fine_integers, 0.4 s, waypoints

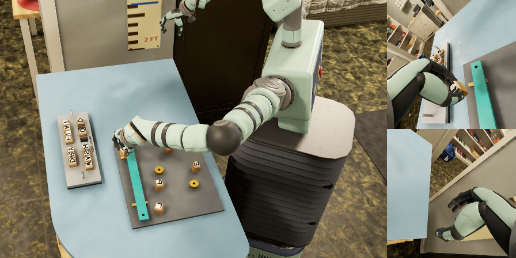R 542 -171 164, 0 1 -100, 100 0 0, 47, tips 12 10 104, 17 70 105, 4 69 105. L 495 411 90, -1 -1 -100, -88 48 1, 21, tips 13 -23 104, 18 -56 105, 3 -57 105. Base. Camera 41 1379 1308, 16 -67 -72, -95 -31 8
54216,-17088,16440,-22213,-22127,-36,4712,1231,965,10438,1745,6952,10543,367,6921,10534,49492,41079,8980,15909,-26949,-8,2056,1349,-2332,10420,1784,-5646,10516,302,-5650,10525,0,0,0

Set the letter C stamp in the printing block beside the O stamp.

54200,-17102,16318,-22208,-22118,-24,4695,1247,984,10436,1739,6878,10498,372,6886,10491,56455,39244,8910,21378,-23049,-69,607,1510,-4298,9761,1725,-4361,10122,338,-4893,10251,-4,-2,3
